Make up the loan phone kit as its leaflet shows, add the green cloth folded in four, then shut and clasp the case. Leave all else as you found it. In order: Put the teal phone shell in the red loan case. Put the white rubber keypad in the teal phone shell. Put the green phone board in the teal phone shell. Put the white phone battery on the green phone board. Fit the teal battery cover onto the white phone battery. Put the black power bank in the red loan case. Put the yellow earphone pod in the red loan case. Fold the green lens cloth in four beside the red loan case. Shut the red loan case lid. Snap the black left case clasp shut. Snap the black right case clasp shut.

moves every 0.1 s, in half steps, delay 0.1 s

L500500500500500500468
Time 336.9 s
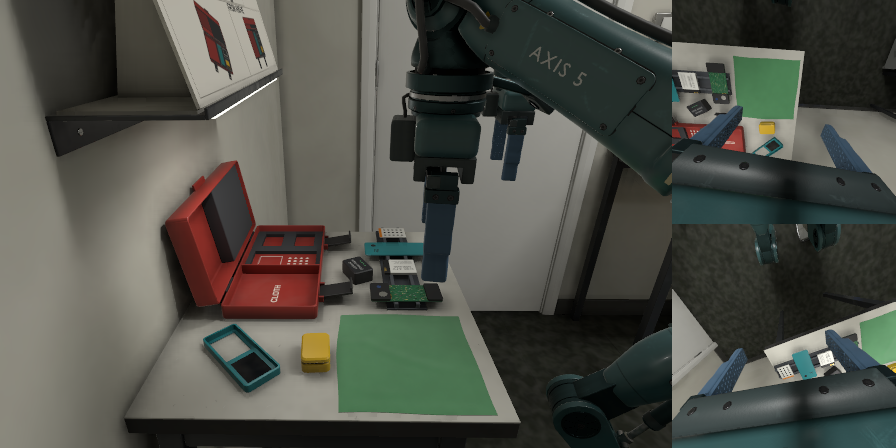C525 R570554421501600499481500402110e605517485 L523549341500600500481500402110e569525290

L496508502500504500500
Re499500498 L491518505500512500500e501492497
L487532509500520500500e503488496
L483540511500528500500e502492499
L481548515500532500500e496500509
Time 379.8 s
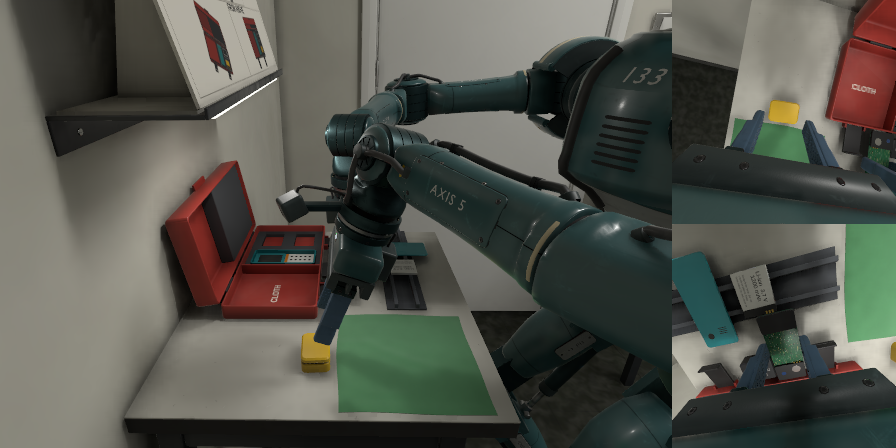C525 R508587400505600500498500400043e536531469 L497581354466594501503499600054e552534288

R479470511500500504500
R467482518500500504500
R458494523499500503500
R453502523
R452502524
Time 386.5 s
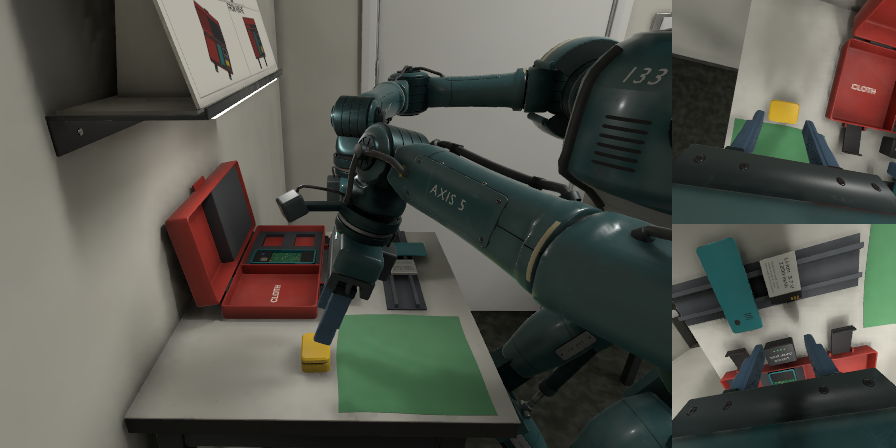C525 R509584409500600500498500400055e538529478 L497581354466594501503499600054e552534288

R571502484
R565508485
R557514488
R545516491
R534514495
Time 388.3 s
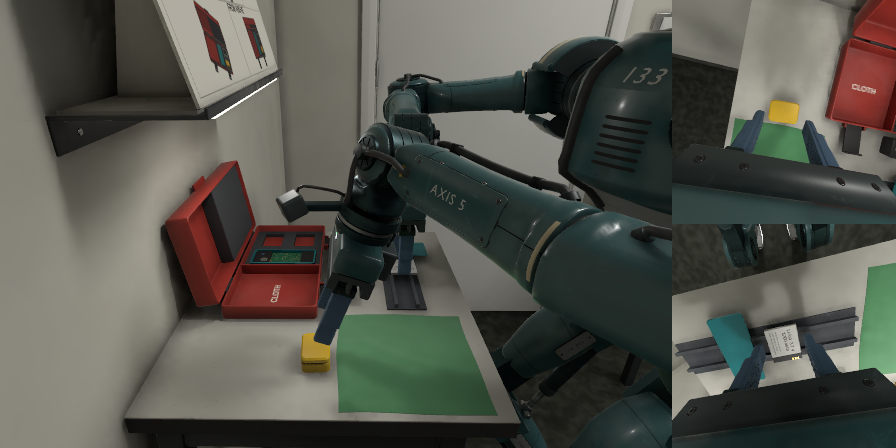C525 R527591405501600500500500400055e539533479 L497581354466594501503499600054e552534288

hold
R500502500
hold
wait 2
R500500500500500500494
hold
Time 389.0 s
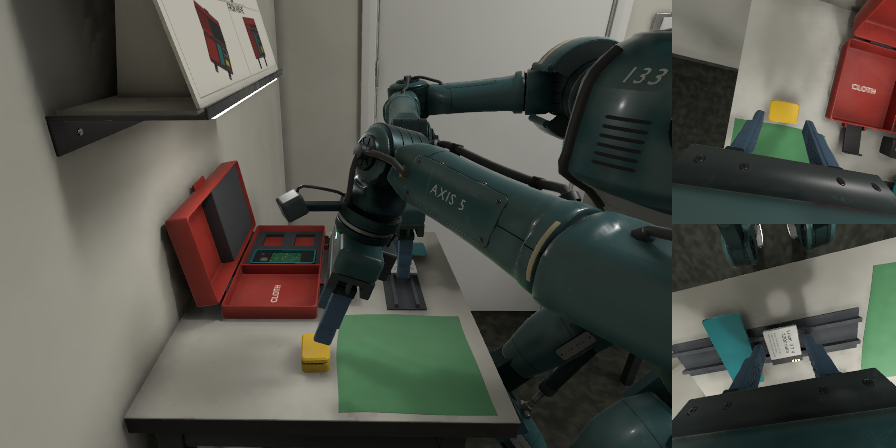C525 R527592405501600500500500400052e539534479 L497581354466594501503499600054e552534288

R500500500500500500494
R500500500500500500494
R500500500500500500494
R500500500500500500494
hold
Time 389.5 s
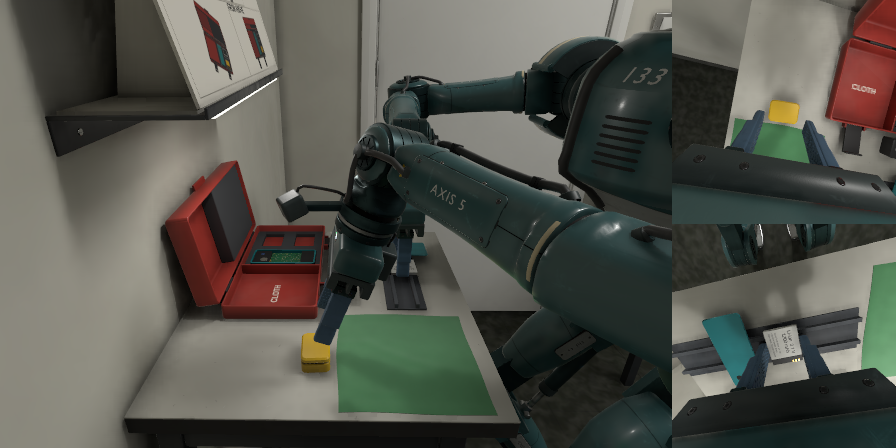C525 R527592405501600500500500400043e539534479 L497581354466594501503499600054e552534288

R500500500500500500494
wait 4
R500486500
R496472502
R483462502
R467464506
R452476512
R442490515500502500500
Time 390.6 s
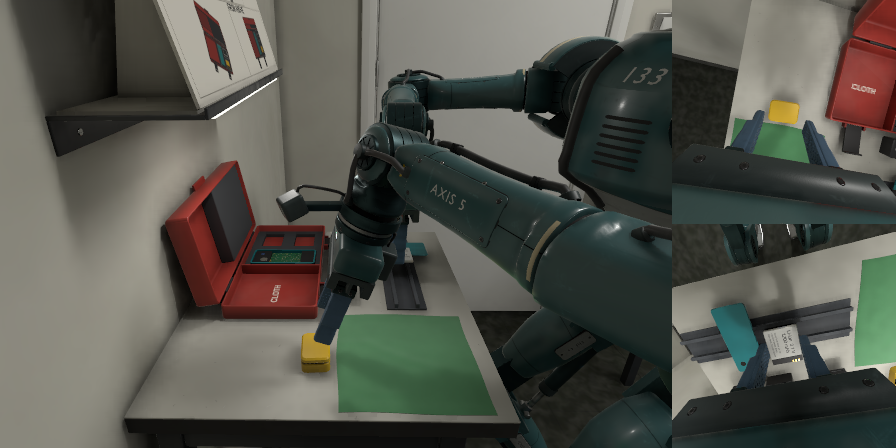C525 R522585406501600500500500400043e539530479 L497581354466594501503499600054e552534288

R438500515
R437504514
R434502513
R434502513
R434500513
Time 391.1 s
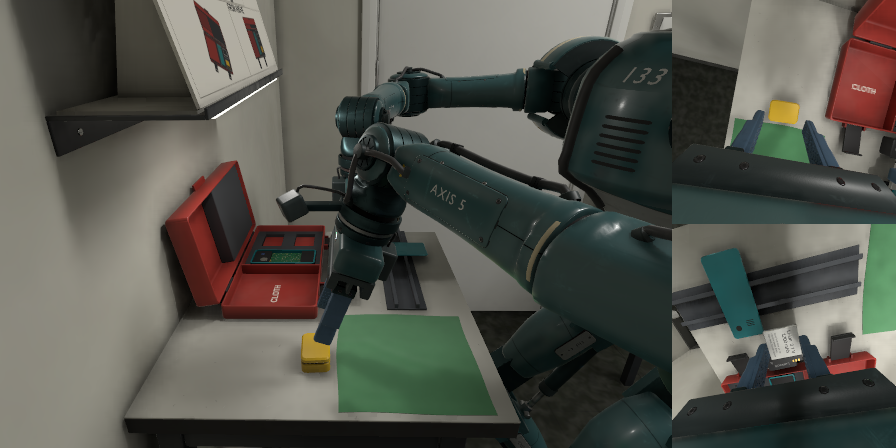C525 R506585409502600500499500400043e538530477 L497581354466594501503499600054e552534288

R436500512
R439498513501502502500
R439500513
R437500514
R436502512
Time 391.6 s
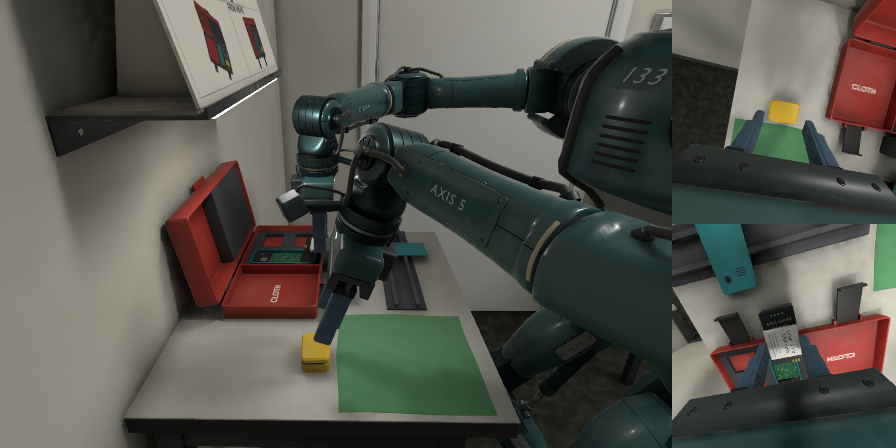C525 R489585413501600500499500400043e536529470 L497581354466594501503500600054e552534288

R442508511
R453516509
R468524508
R481526503
R491518500
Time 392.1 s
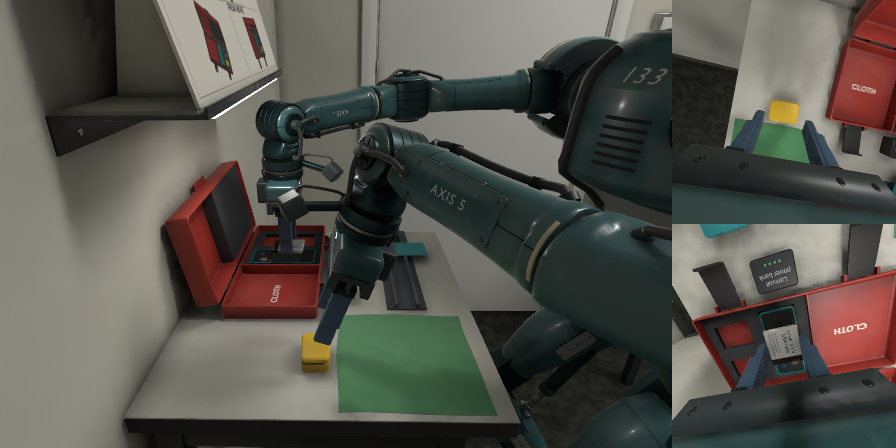C525 R477588415501600500499500400043e535531463 L497581354466594501503499600054e552534288

hold
R500500500
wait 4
R500500500
R500502500
R500504500
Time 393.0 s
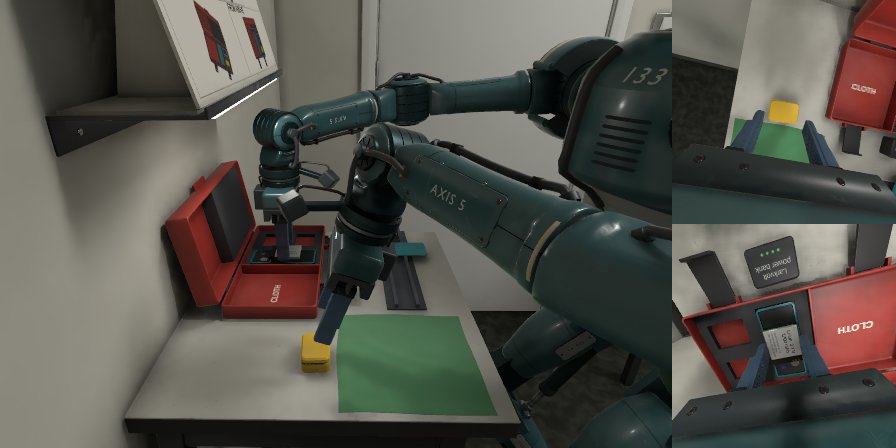C525 R476590415501600500499500400043e535531463 L497581354466594501503499600054e552534288

R500506500
hold
R502504499
hold
R501502502
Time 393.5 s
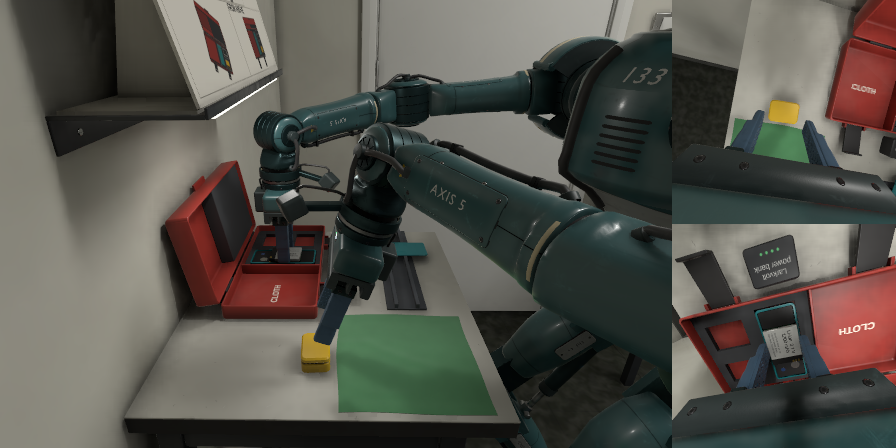C525 R477591415501600500499500400043e535532463 L497581354466594501503499600054e552534288

R499502503
hold
R500502500
R500502500
hold
hold
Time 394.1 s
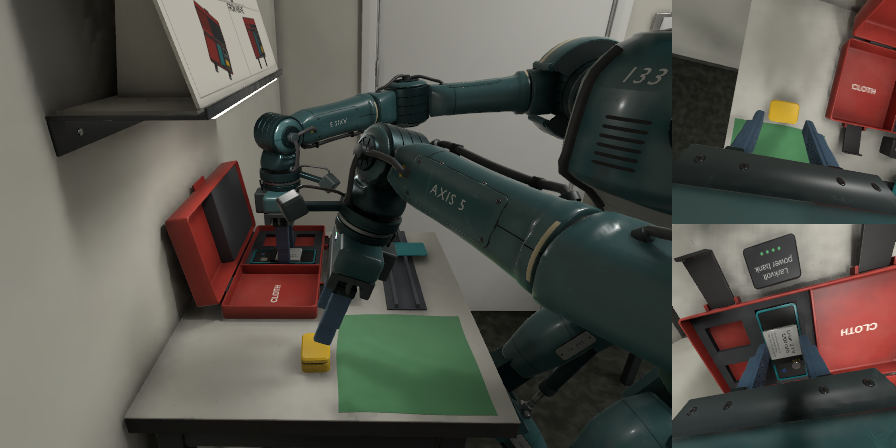C525 R477592415501600500499500400043e535532463 L497581354466594501503499600054e552534288

hold
hold
hold
hold
hold
hold
hold
R499500498
R499502498
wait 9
R500502500500500500514
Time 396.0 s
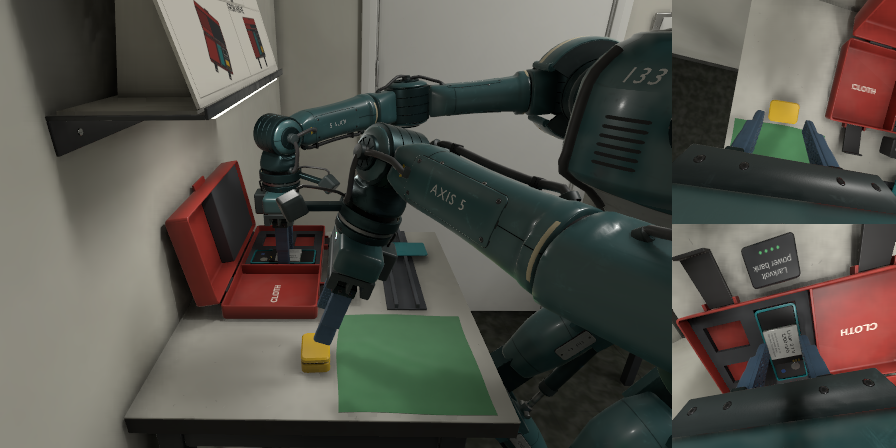C525 R476592415501600500498500400043e535532463 L497581354466594501503499600054e552534288

R500502500500500500509
hold
hold
hold
hold
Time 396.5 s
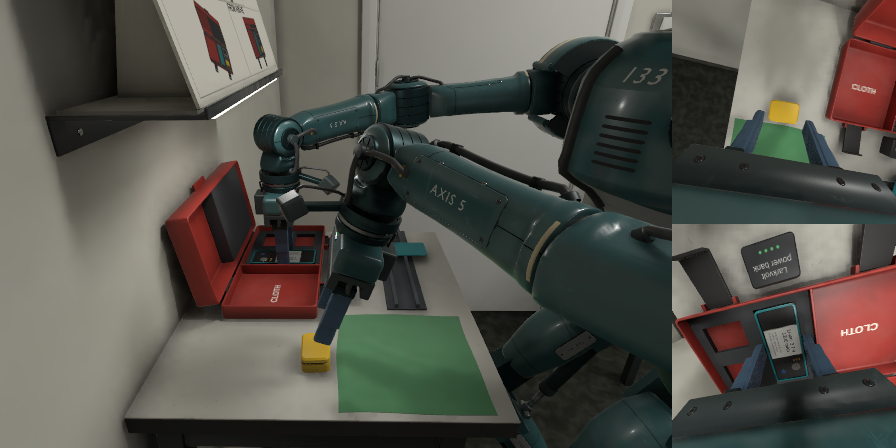C525 R476592415501600500498500400052e535532463 L497581354466594501503499600054e552534288

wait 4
R500494500
R501490502
R501490502
hold
hold
hold
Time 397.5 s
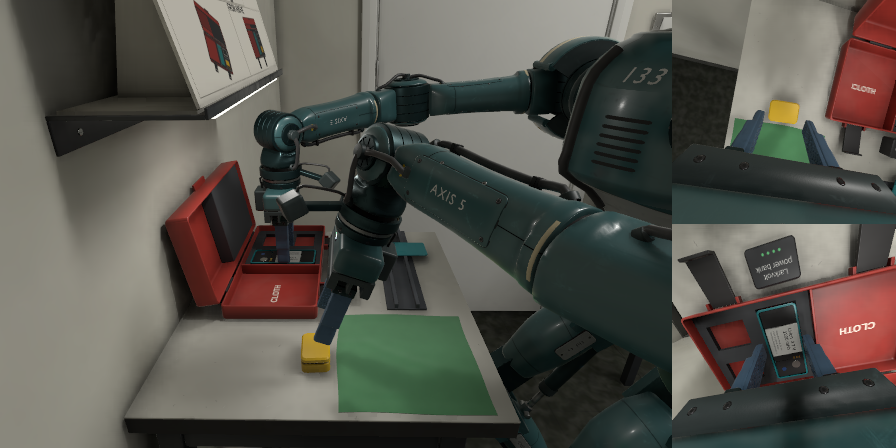C525 R477591415501600500499500400052e535532463 L497581354466594501503499600054e552534288

R500500500500500500494
hold
R500500500500500500494
hold
R500500500500500500494
hold
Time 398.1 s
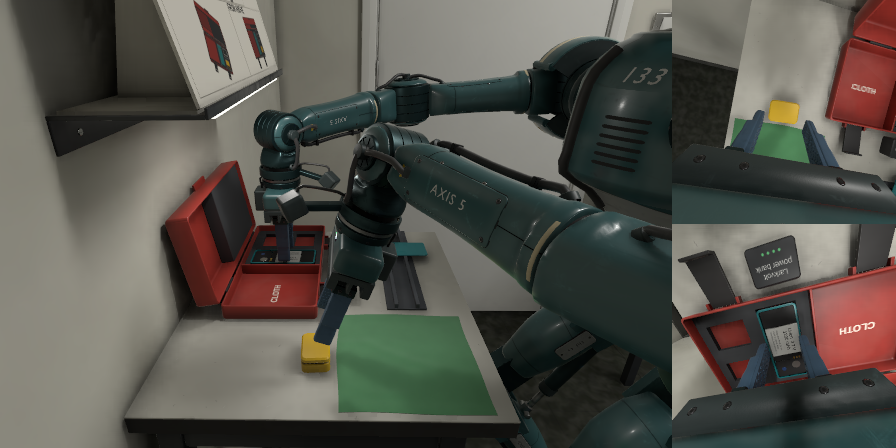C525 R477591415501600500499500400037e535532463 L497581354466594501503499600054e552534288

R500500500500500500494
hold
R500500500500500500494
hold
R500500500500500500494
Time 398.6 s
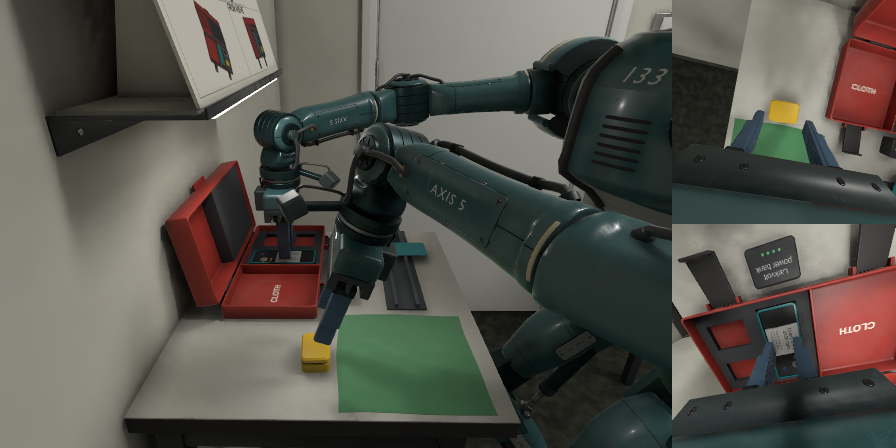C525 R477591415501600500499500400023e535532463 L497581354466594501503499600054e552534288

hold
R500500500500500500494
hold
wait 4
R500500500500500500503
hold
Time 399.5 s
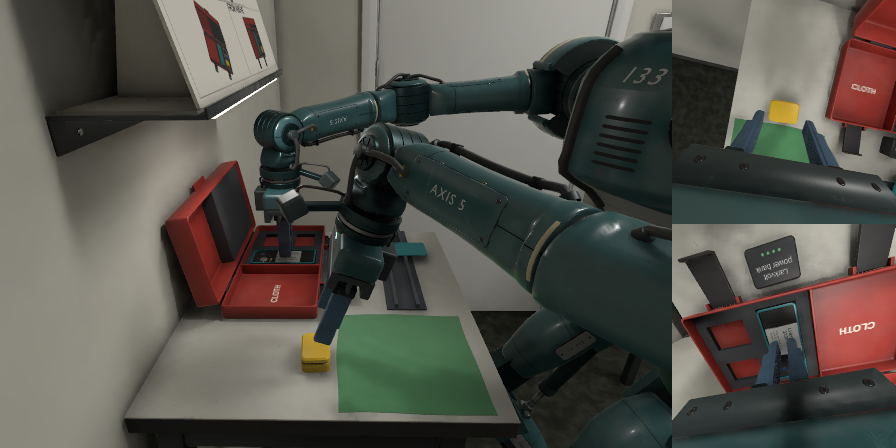C525 R477591415501600500499500400011e535532463 L497581354466594501503499600054e552534288

R500502500500500500497
hold
R499504498
R499504498
hold
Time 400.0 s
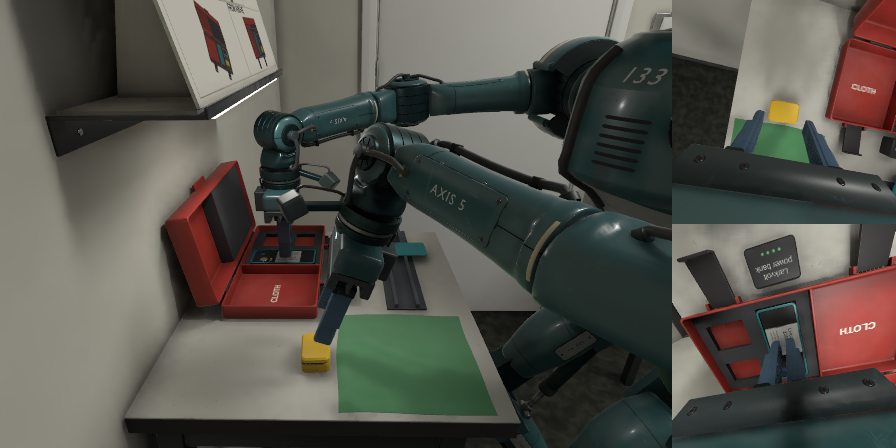C525 R477591415501600500498500400008e535532463 L497581354466594501503499600054e552534288

hold
hold
R500504500
R500510500
R500514500
R500514500
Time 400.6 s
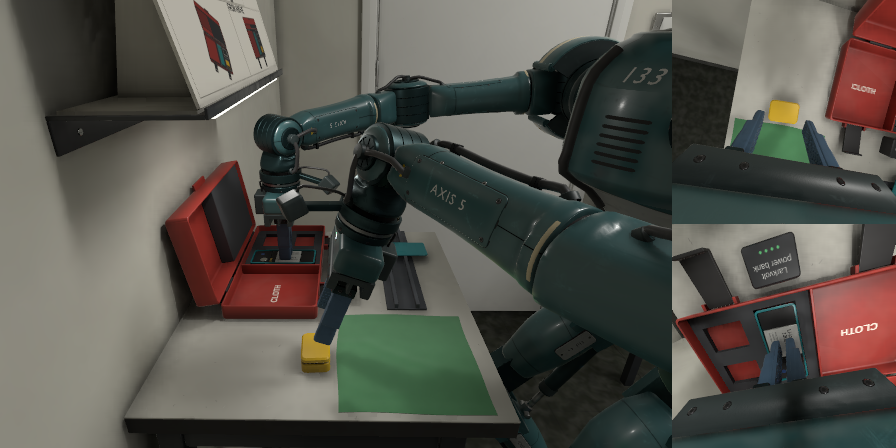C525 R476592415501600500498500400008e535532463 L497581354466594501503499600054e552534288

R500516500
hold
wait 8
R500492500500500500540
R503482501500500500540
R520470503500500500540
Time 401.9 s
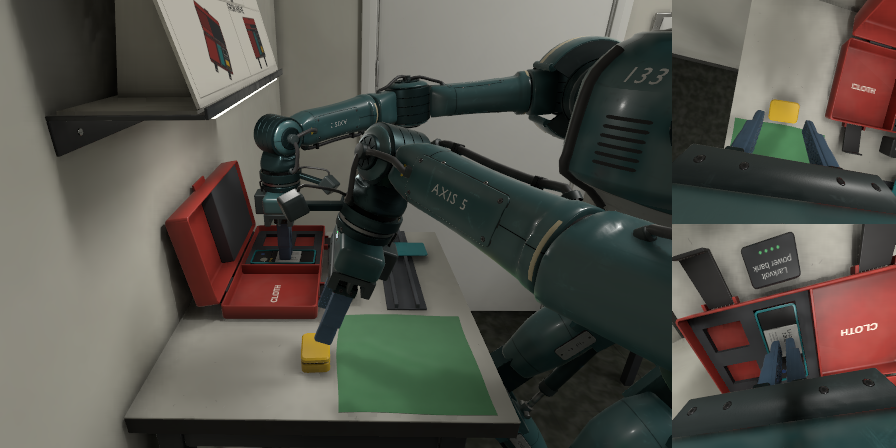C525 R476591415501600500499500400014e535532463 L497581354466594501503499600054e552534288

R543470504500500500540
R559478509500500500535
R567492510
R571498509
R575500509
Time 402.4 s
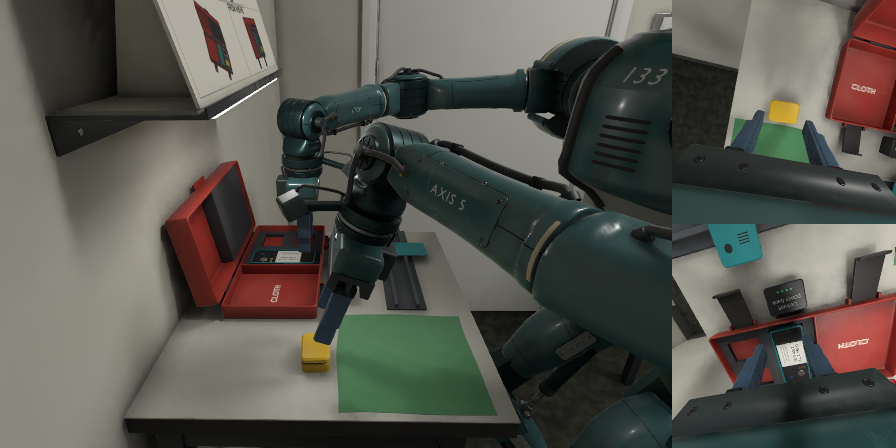C525 R489586417500600500499500400059e538530477 L497581354466594501503499600054e552534288

R575500509
R574502510
R572500511
R574500510
R574500510
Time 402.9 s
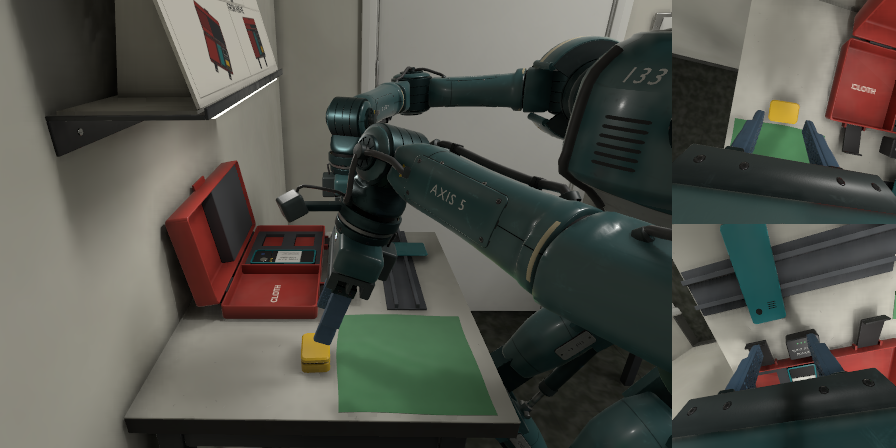C525 R508586419500600500498500400062e542530488 L497581354466594501503499600054e552534288

R571502509
R564510509
R557518508
R546518505
R535514502499502498500
